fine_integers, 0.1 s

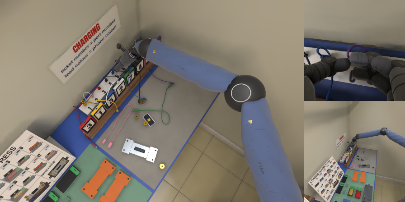R 487 -1240 879, 47 -25 -85, -65 -75 -13, 0, tips 0 -18 161, 15 1 156, -15 7 158. Base. Camera 427 -610 1880, -8 -35 -94, -98 19 1
48681,-124031,87879,27567,-10800,8409,2,0,-1842,16121,1517,140,15610,-1517,679,15815,0,0,0

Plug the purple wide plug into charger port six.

48910,-124291,87592,27574,-10783,8327,0,0,-754,15524,1517,-86,15788,-1517,557,15817,-1,1,2
